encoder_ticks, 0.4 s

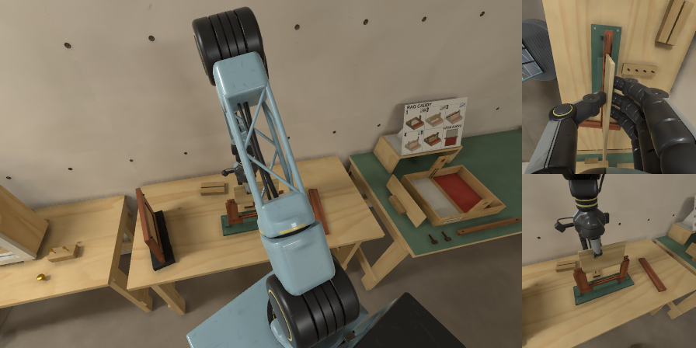R joints 11 45 -11 116 20 16 -15, 614 -209 301, 5 -6 -100, 92 -38 7, 0, tips 0 -15 176, 30 9 178, 0 9 177, -30 8 178. Torso joints 850. Camera 4 157 1179, 54 -39 -74, -59 -81 0
2170,2557,1925,3372,2272,2236,1883,0,0,-15,176,30,9,178,0,9,177,-30,8,178,850

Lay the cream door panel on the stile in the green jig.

2173,2569,1930,3368,2273,2226,1882,0,0,4,167,30,-1,173,0,0,174,-30,-6,172,850
